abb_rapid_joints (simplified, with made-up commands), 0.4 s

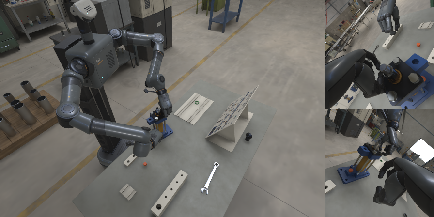R joints 51 75 -65 80 145 -63 -91, 548 -295 974, 2 28 -96, 11 95 28, 11, tips 17 27 107, 26 66 109, 6 44 75, -13 40 66. L joints 76 39 -92 106 43 -44 58, 537 -96 991, 1 -2 -100, -70 71 -2, 9, tips 17 -28 108, 26 -64 109, 6 -44 75, -13 -40 66. Torso joints 760. Base. Camera 827 -845 1839, -26 66 -70, 95 32 -6
T_ROB_R: MoveAbsJ [51.0,74.7,-64.6,79.6,145.4,-63.1,-90.9], v10, fine, tool0;
T_ROB_R: g_MoveTo 11.2;
T_ROB_R: Set_thumb [17.4,27.2,107.3];
T_ROB_R: Set_index [25.7,65.8,108.8];
T_ROB_R: Set_middle [5.6,44.0,75.1];
T_ROB_R: Set_ring [-13.1,40.0,66.4];
T_ROB_L: MoveAbsJ [75.6,38.7,-91.5,105.6,42.8,-43.7,58.4], v10, fine, tool0;
T_ROB_L: g_MoveTo 9.4;
T_ROB_L: Set_thumb [17.2,-28.3,107.8];
T_ROB_L: Set_index [25.5,-64.4,108.8];
T_ROB_L: Set_middle [5.6,-44.0,74.9];
T_ROB_L: Set_ring [-13.1,-40.1,66.4];
Set_torso [759.8];
Set_base [0.0,0.0,0.0];

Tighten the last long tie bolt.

T_ROB_R: MoveAbsJ [51.0,74.7,-64.6,79.6,145.4,-63.1,-91.0], v10, fine, tool0;
T_ROB_R: g_MoveTo 11.1;
T_ROB_R: Set_thumb [17.4,27.1,107.4];
T_ROB_R: Set_index [26.3,66.1,108.4];
T_ROB_R: Set_middle [5.6,44.3,74.8];
T_ROB_R: Set_ring [-13.3,39.9,66.1];
T_ROB_L: MoveAbsJ [75.3,38.3,-92.4,104.9,41.6,-43.1,59.5], v20, fine, tool0;
T_ROB_L: g_MoveTo 9.5;
T_ROB_L: Set_thumb [17.7,-28.3,107.7];
T_ROB_L: Set_index [25.8,-63.9,108.6];
T_ROB_L: Set_middle [5.6,-44.0,75.1];
T_ROB_L: Set_ring [-13.3,-40.1,66.5];
